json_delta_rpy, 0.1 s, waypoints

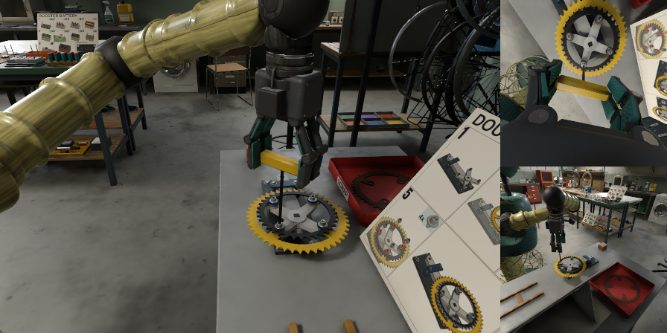R 481 -520 1067, 0 0 -100, -12 -99 0, 79. Base. Camera 75 -714 1312, 74 47 -48, 53 -85 0

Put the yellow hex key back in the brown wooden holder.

{"arm": {"position": {"x": 0.0, "y": 0.0, "z": 26.0}, "rotation": {"roll": -0.1, "pitch": 0.0, "yaw": 35.5}, "grip": 0.61}, "base": {"forward": 0.0, "left": 0.1, "turn_left": 0.0}}
